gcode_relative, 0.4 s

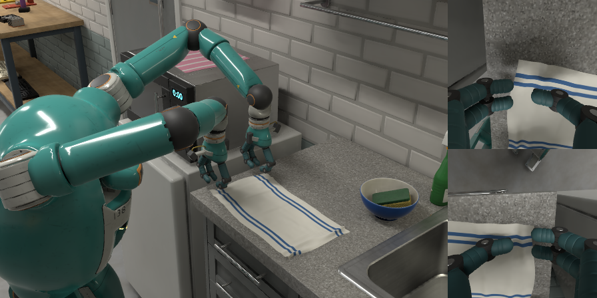R 342 198 34, -3 2 -100, -71 70 3, 20, tips 0 -19 129, 12 18 131, -12 18 131. L 455 309 30, -1 1 -100, 72 -69 -1, 20, tips 0 19 130, 12 -18 130, -12 -18 131. Camera 600 -1042 805, -16 87 -46, 99 17 -2

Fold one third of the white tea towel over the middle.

T1 G91 G1 X3.2 Y6.8 Z-25.0
T2 G91 G1 X4.1 Y6.9 Z-24.7
